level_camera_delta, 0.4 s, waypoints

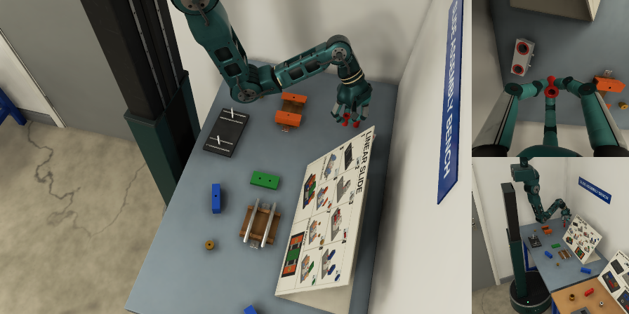R 274 1003 772, 0 100 0, -78 0 63, 12, tips 0 -13 152, 13 8 152, -13 8 152. Base. Camera 1128, -5 84 54, 100 6 0

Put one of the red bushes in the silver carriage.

R571523486500481499488t500513493i481492489m520493489 B500500500
